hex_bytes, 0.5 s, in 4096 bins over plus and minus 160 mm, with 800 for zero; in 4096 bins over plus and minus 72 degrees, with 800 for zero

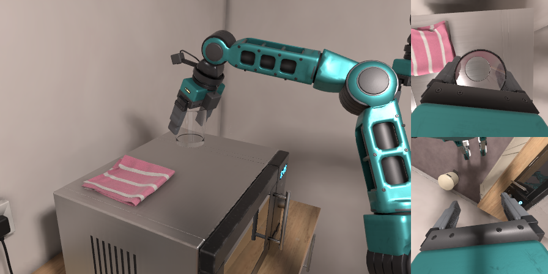R 456 204 695, 0 100 0, -95 0 -30, 94. L -34 257 754, -31 90 29, 69 0 73, 83. Camera 656, 1 36 93, 100 -3 0

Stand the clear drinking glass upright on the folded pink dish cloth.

8008008008008008000008D326488689280E6BD399
